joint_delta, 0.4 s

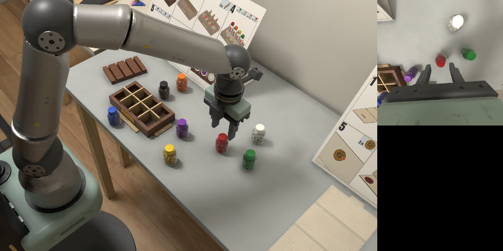R joints 38 14 6 103 -1 63 -32, 429 -256 889, 0 0 -100, 0 -100 0, 46. Torso joints 335. Base. Camera -57 -636 1624, 44 47 -76, 73 -68 1

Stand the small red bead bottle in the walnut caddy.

R501504500505498490500500 B500500500
